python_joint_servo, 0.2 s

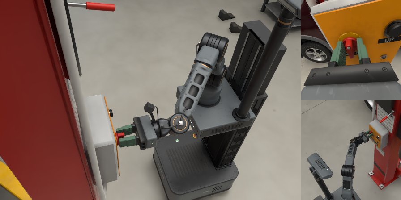R joints -47 25 88 -110 51 -61, 583 354 391, 100 -1 0, -1 -100 0, 29. Torso joints 531. Camera 669 844 1148, -22 -62 -76, -95 30 4
arm.servo_j([-0.814, 0.429, 1.533, -1.913, 0.891, -1.056])
arm.gripper.move(0.029)
torso.move(0.531)

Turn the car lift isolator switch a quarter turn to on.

arm.servo_j([-0.817, 0.429, 1.529, -1.909, 0.892, -1.061])
arm.gripper.move(0.000)
